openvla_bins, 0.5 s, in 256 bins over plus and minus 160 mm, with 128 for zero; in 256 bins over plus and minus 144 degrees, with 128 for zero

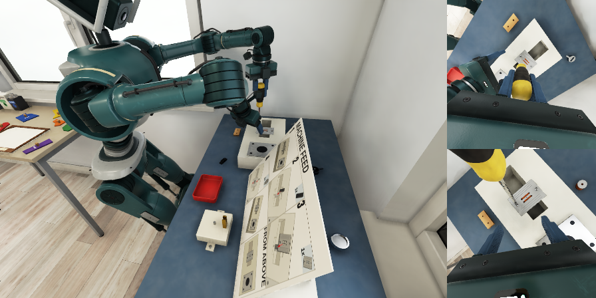R 123 -90 871, 39 43 82, 75 37 -55, 80. L 148 -222 827, 7 78 62, 94 -26 22, 29. Base. Camera 577, -7 -78 -62

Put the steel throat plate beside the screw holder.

128 128 128 128 128 128 185 134 128 126 130 155 149 0 128 128 128
